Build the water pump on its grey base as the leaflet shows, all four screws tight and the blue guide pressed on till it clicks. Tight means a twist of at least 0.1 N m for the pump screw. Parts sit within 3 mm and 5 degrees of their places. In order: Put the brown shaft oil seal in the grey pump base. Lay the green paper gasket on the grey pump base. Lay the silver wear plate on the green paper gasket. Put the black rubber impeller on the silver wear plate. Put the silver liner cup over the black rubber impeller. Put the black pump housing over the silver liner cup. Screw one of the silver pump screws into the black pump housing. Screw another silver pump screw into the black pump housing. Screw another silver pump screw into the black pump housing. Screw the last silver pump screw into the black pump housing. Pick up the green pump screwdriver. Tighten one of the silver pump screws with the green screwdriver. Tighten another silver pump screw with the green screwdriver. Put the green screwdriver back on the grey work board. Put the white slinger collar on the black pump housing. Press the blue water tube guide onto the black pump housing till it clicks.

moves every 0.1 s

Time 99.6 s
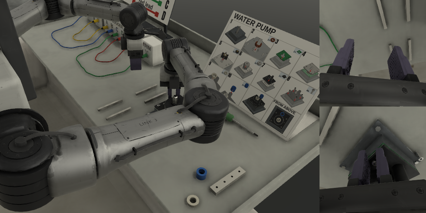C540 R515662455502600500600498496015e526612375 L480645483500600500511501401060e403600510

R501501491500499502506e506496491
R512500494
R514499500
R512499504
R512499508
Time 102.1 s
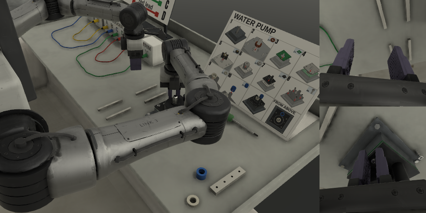C540 R515662454502600500600498497013e527612374 L480645483500600500511500401060e403600510

R512500494
R514499499
R512499504
R512499508
R510499512
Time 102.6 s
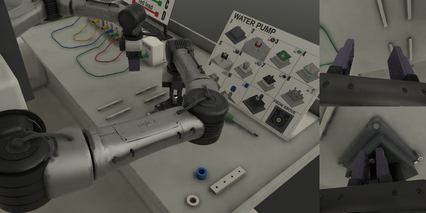C540 R516662454498600499600502497014e527611374 L479646483499600500511500401060e403600510

R498501511
R487502508
R485502501
R487502496500499500500
R488502492
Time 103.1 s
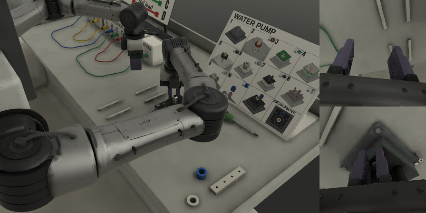C540 R515662456502600500600498496014e526612375 L480645483500600501511501401060e403600510

R488502490
R487502492
hold
R487502498499500503507
hold
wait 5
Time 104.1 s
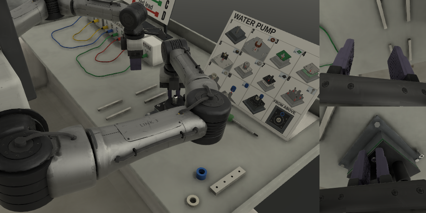C540 R515661454503600500600497496014e527612373 L480645483500600500511500401060e403600510

R501501498
R513500497
R514500500
R512500504500500499500
R511499508
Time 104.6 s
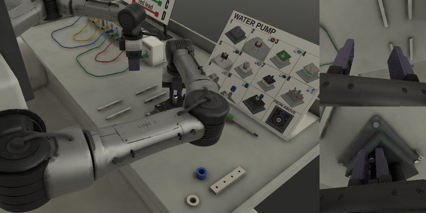C540 R516661454498600499600502497013e527612373 L479646483499600500511500401060e402600510

R509500511
R498501510
R487502506e496498507
R485502500501500498514
R487502495
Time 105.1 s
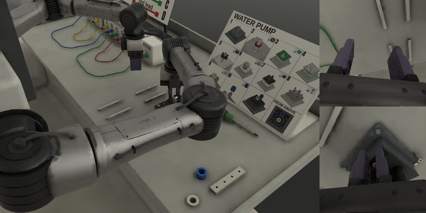C540 R515662457502600500600498496014e525611376 L480645483500600500511500401060e403600510

R488502491500500502497
R489502491
R494501493
R505500496499500502491
R505500502
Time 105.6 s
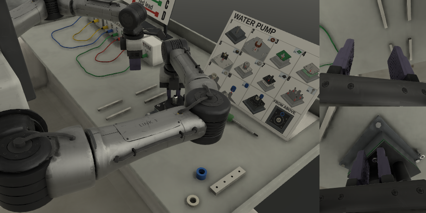C540 R515661454501600500600499497013e527611373 L480645483500600500511500401060e403600510

R501500507
R500500507
hold
hold
hold
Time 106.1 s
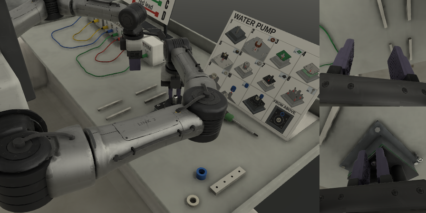C540 R515662456500600499600500497015e526611375 L479646483499600500511500401060e403600510

hold
hold
R500500500500500500485
hold
hold
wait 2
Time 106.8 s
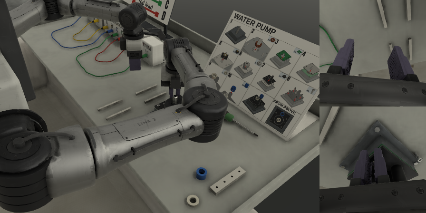C540 R515662456500600499600500497010e526611375 L479646483499600500511500401060e403600510

hold
R501500500500511500500
R503500500500532500500
R504500499500548500500e501501497
R505500498500554500500e502500496
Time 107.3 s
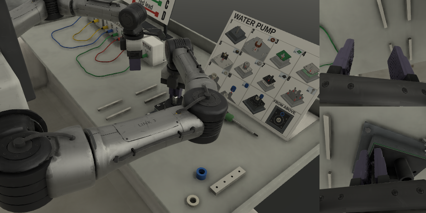C540 R516662456500600499592500460010e526612375 L479646483499600500511500401060e403600510

R504500497500543500500
R502500498500522500500
hold
R500500500500501500500
hold
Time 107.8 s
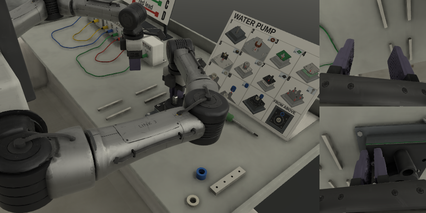C540 R517662455500600499570500428009e526612374 L479646483499600500511500401060e403600510

hold
R500500500500500500514 L500500500500500500462
R500500500500500500506
hold
hold
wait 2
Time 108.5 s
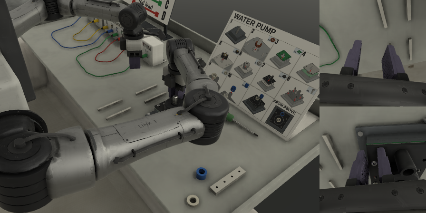C540 R517662455500600500570500428015e526612374 L479645483499600500511500401033e403600510

hold
hold
R500492501 L503500498
R500478502 L508500495500499500500
R504465496 L517501490500497500500
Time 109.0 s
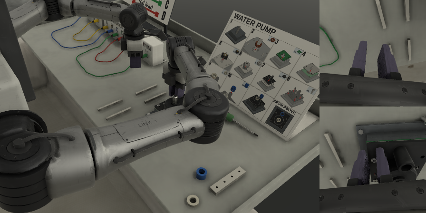C540 R517658455500600499570500428015e527610374 L481646482499600500512500401022e404600510

R511460482 L525502485500496500500
R518468464 L533502479500495500500
R523482450e523490452 L540502474500494500500e542500483
R526495443e523495442 L543502472500493500500e546498478
R527501440 L544503472500493500500e545498475
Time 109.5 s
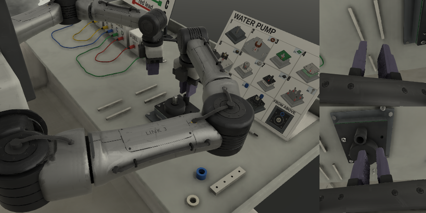C540 R526645437500600500570500428015e536604356 L498647471499600500521500402022e423600502

R527505439 L545503472500493500500
R527507440 L545503472500493500500
R527509441 L544504472500493500500
R527509442 L544504472500493500500
R523507448 L543506473500493499500
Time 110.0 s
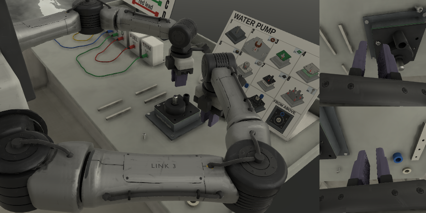C540 R540648406500600500570500428015e541606324 L521648457498600500534500406022e445602485

R518506459 L542511474500493499500
R511504474 L537518477500494500500
R506502489 L533524480500495500500e526511457
R502500497 L526526484500496499500e522511463
L518525489500497499500
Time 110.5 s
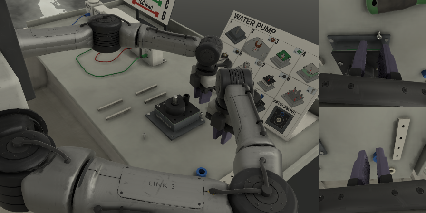C540 R546650394500600500570500428015e540607313 L539658445498600499543500410022e460606463

L510519494
hold
L502502501
hold
hold
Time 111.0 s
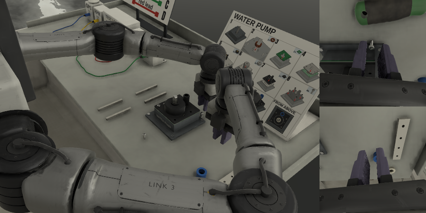C540 R546650394500600500570500428015e540607313 L542662444498600499544500410022e462609458

L500508501500499500500
L501516503
L500518503
L500513501
L500507501
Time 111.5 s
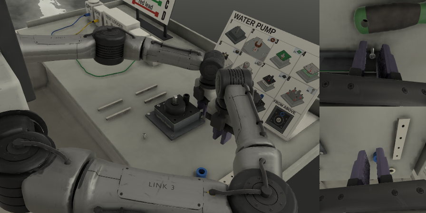C540 R546650394500600499570500428015e540607313 L542669445498600499545500411022e462613457

hold
hold
L500500500500500500477
hold
hold
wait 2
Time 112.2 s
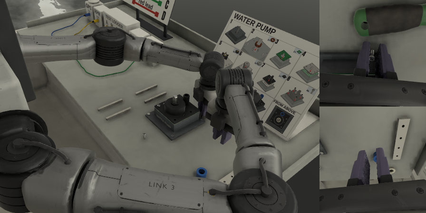C540 R546650394500600499570500428015e540607313 L542669445498600499545500411013e462613457

hold
hold
hold
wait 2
L498483498
L495467496
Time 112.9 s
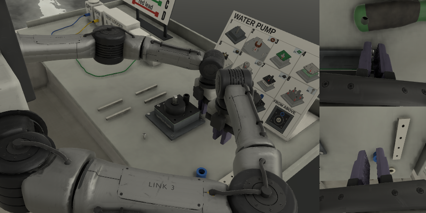C540 R546650394500600499570500428015e540607313 L542665444499600499545500411009e462612458

L488456492501500499500e493473522
L480461486
L475480483
L477503484500499500500
L486510490
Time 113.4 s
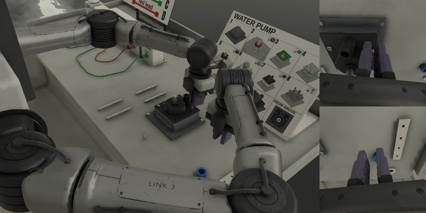C540 R546650394500600499570500428015e540607313 L532655437500600500546500411009e457604469

L495505496
hold
hold
hold
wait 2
L500501500
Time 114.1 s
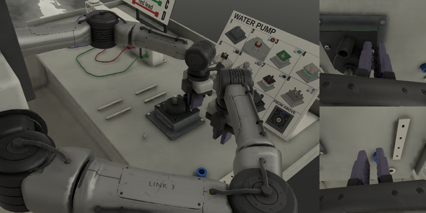C540 R546650394500600499570500428015e540607313 L531655437500600500546500411009e456605470

hold
hold
hold
L501503500
L501506501
L501509500
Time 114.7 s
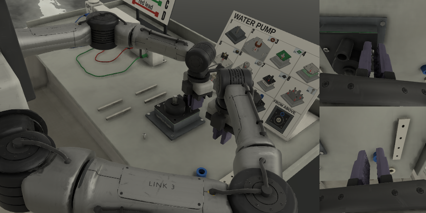C540 R546650394500600499570500428015e540607313 L532657437500600500546500411009e457606469

L500509500
L500513500
L500517500500504499500
L499517497501522499500
L499514494501542500500e502503496
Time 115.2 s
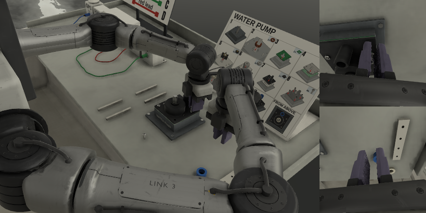C540 R546650394500600500570500428015e540607313 L532658437500600500527500404009e457607469

L498512492500553500500
L498511493500552500500
L497511496500534500500
L498510497
hold
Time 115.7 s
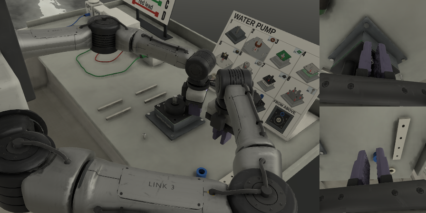C540 R546650394500600499570500428015e540607313 L532662435500600500469500405009e457608468

hold
L499499500500500500515
L499498500
L499498496
L499499491499500500496
